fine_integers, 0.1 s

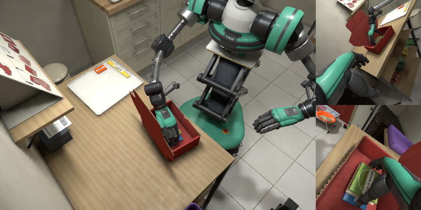R 610 -12 862, -2 0 -100, 39 92 -1, 96, tips 15 -12 123, 21 106 124, 4 107 125, -12 107 121, -28 104 102. L 433 333 988, 17 -19 -97, -62 75 -25, 83, tips 15 2 124, 21 -96 126, 4 -95 126, -12 -96 121, -28 -97 106. Base. Camera 1070 293 1785, -47 -38 -80, -60 80 -3
60970,-1211,86224,-6192,-30641,57,9600,1494,-1224,12299,2080,10579,12411,378,10672,12510,-1248,10696,12133,-2769,10417,10231,43270,33332,98759,-10246,28457,-3562,8333,1467,247,12429,2078,-9627,12562,395,-9544,12574,-1217,-9586,12113,-2754,-9721,10603,0,0,0

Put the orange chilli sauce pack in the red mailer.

60973,-1301,89783,-6191,-30641,57,9600,1507,-1286,12330,2072,10648,12400,385,10694,12507,-1240,10676,12137,-2813,10518,10158,43269,33334,98759,-10245,28455,-3559,8341,1476,273,12426,2073,-9577,12563,399,-9541,12578,-1213,-9601,12112,-2752,-9738,10604,4,-9,4
